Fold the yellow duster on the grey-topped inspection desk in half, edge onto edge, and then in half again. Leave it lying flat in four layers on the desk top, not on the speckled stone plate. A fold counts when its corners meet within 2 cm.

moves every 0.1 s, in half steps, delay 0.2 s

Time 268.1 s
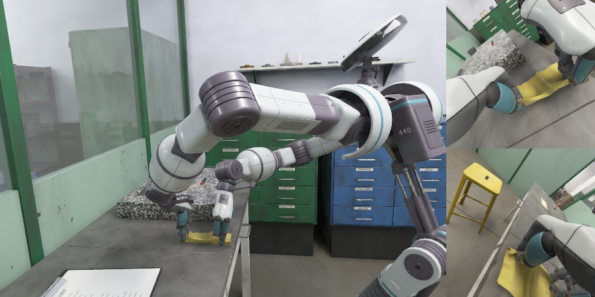C511 R491640511483598501481498402000t521547654i526566656m509556579e584586612 L456639520500600500480500402000t521445653i524421655m509446592e501516425

Li501506500
Li501507500
Li501508499
hold
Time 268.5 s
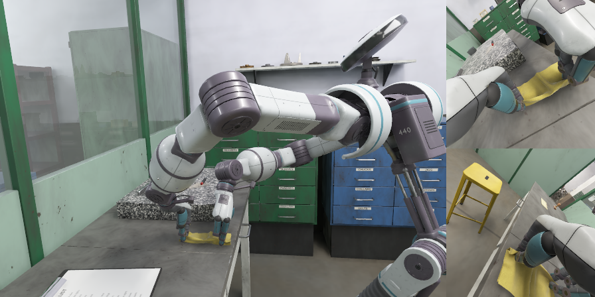C511 R491640511483598501481498402000t521547654i526566656m509556579e584586612 L456639520500600500480500402000t521447654i524426656m509446592e501516425

Lt500492498i501508498
Lt501487496i502512496m500500497
Lt501484495i502516495m500501496
hold
Li503516495m500500496
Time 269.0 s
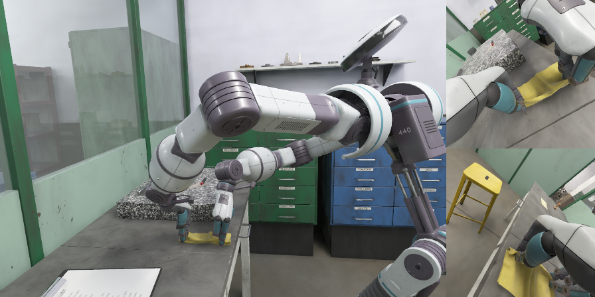C511 R491640511483598501481498402000t521547654i526566656m509556579e584586612 L456639520500600500480500402000t521447654i524427656m509446590e501516425

Lm500500496
Lm500500496
Lm500500496
Lm500500496
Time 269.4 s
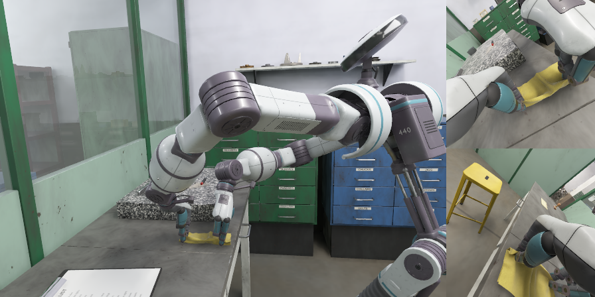C511 R491640511483598501481498402000t521547654i526566656m509556579e584586612 L456639520500600500480500402000t522447654i524427656m509447585e501516425

Lm500500496
Lm500499497
hold
Lm500498498
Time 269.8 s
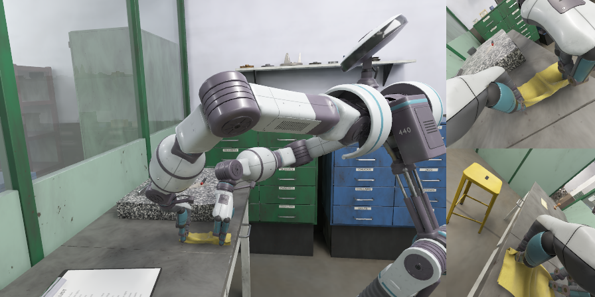C511 R491640511483598501481498402000t521547654i526566656m509556579e584586612 L456639520500600500480500402000t522447654i524427656m509446580e501516425

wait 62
R502494503 L500492503
R502486506 L502484506
R503478515 L503476515
R505474521 L506474523
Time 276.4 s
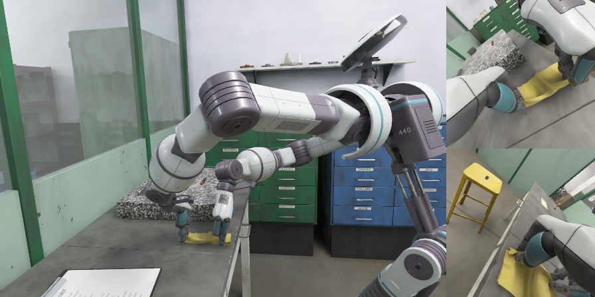C511 R491639511483599501481498402000t521547654i526566656m509556579e584586612 L456638520500600500480500402000t522447654i524427656m509444579e501516425

R505470528 L508468531
R505468531 L508466536
R506468535 L508464539
R507470537 L510466542
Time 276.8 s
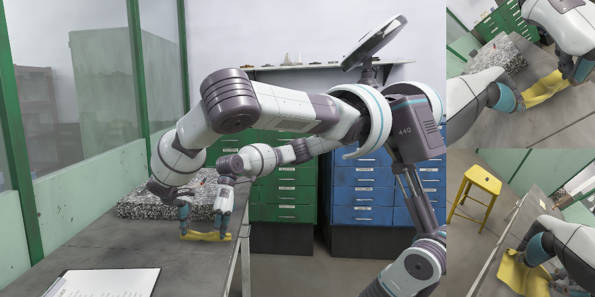C511 R492633515482598501481498402000t521547654i526566656m509556579e586584617 L457632525500600500480500402000t522447654i524427656m509444579e501513425

R508474536 L510470542
R507480534 L508476539
R505486528 L506484533
R504488519 L504488526
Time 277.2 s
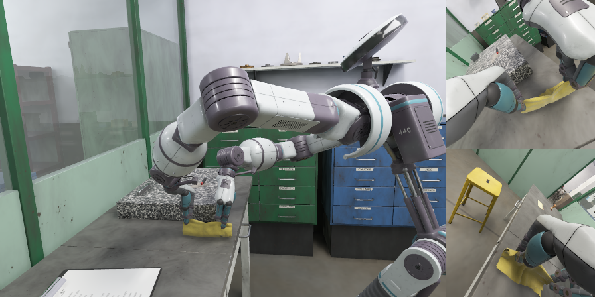C511 R494628523482598501481498402000t521547654i526566656m509556579e588581623 L459625533500600499480499402000t522447654i524427656m509444579e500513427

R503494510 L502494513502500499500
R501498504
hold
hold
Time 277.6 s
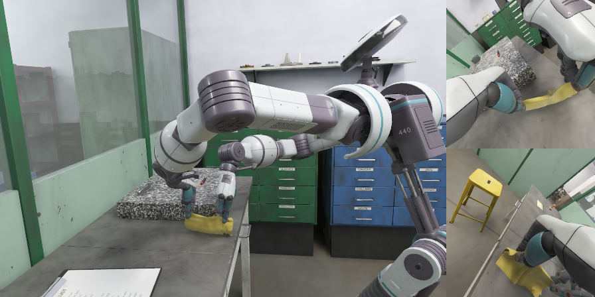C511 R494626526483598501481498402000t521547654i526566656m509556579e589581625 L460623538500600500480500402000t522447654i524427656m509444579e499515427

L500500500
R500494500 L500496500
R499484498e495484503 L500488497
R499474496 L498478494
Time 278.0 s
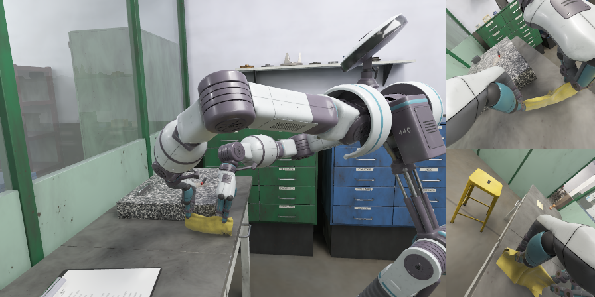C511 R494625526483598501481498402000t521547654i526566656m509556579e589581625 L460623538501600500480500402000t522447654i524427656m509444579e499514427

R498466494e489468505 L497470490
R500466493e489458508 L496470484
R499466496e487452509 L495474479
R499474496e492464506 L496480481
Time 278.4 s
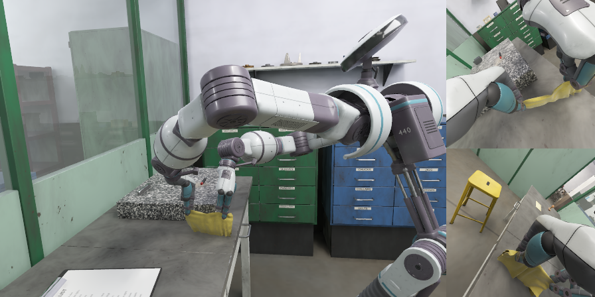C511 R494619525483598501481498402000t521547654i526566656m509556579e587574626 L460618536500600500480500402000t522447654i524427656m509444579e501511426

R499482496 L497488485
R499490498 L496490491
R500496500
hold
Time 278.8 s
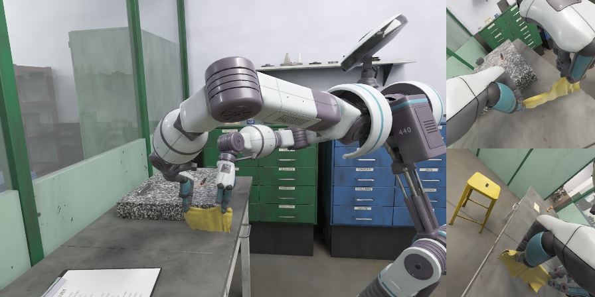C511 R494615525483598501481498402000t521547654i526566656m509556579e586569627 L459615533500600500480500402000t522447654i524427656m509444579e503508424

L500500500
hold
hold
hold
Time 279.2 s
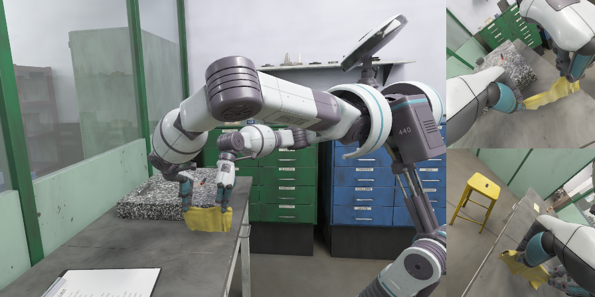C511 R494615525483598501481498402000t521547654i526566656m509556579e586569627 L459614532501600500480500402000t522447654i524427656m509444579e503508424

hold
hold
hold
hold
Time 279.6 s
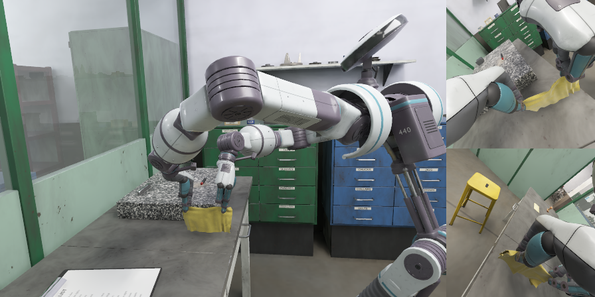C511 R494615525483598501481498402000t521547654i526566656m509556579e586569627 L459614532501600500480500402000t522447654i524427656m509444579e503508424

hold
hold
hold
hold
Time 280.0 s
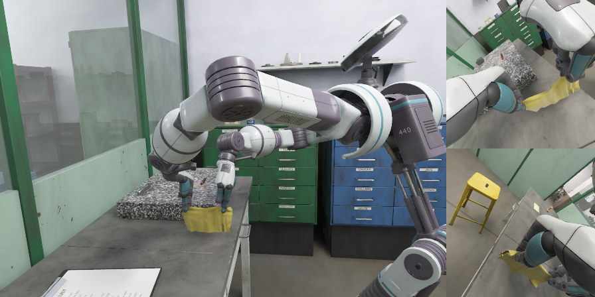C511 R494615525483598501481498402000t521547654i526566656m509556579e586569627 L459614532501600500480500402000t522447654i524427656m509444579e503508424

hold
hold
hold
hold
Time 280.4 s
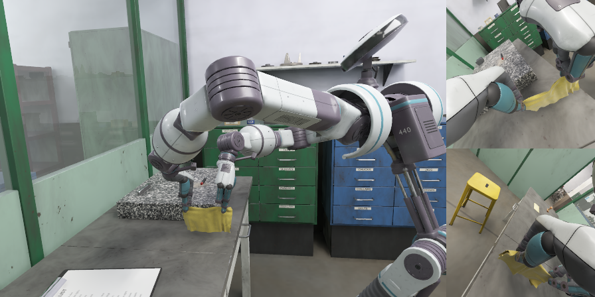C511 R494615525483598501481498402000t521547654i526566656m509556579e586569627 L459614532501600500480500402000t522447654i524427656m509444579e503508424

hold
R500500503497500500500 L501502504488500504500
R501500504494500502500 L503504508476500505500
R502500513490498503500e514510517 L504508516470502507500e474492539
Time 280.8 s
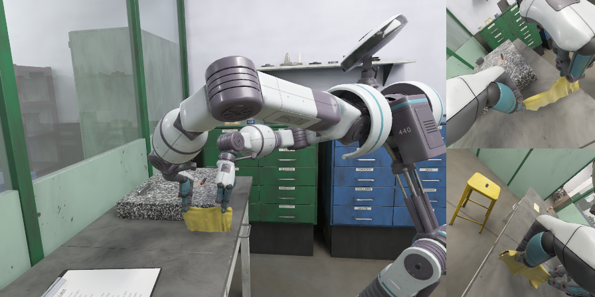C511 R494615525483599501481497402000t521547654i526566656m509556579e586570627 L459614532500600498480498402000t522447654i524427656m509444579e503507425

R503500518490498503500e516502523 L505510521472502505500
R504500522491498501500e516494523 L506512525475500506500
R505500521e515490521 L506512525479500505500
R506500525497500500500e515492521 L507512527
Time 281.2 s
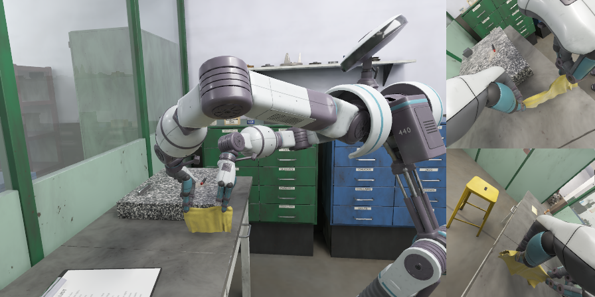C511 R494615528481598494482491402000t521547654i526566656m509556579e589571631 L460616535496597478480478405000t522447654i524427656m509444579e497508432

R505502528 L507512530
R505500531500500500500 L507510530504500499500
R504500529504500499500 L507510527509500499500
R504500522506502498500 L505508521513500498500
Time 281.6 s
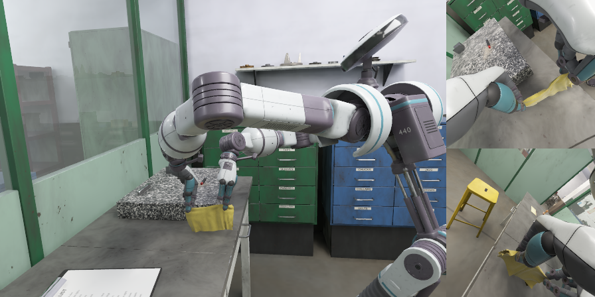C511 R495615532481598493482489402000t521547654i526566656m509556579e592570634 L461618540495596473480473406000t522447654i524427656m509444579e494514435

R502498513509502499500 L505506514516500498500
R502500506 L501504504513500498500
hold
hold
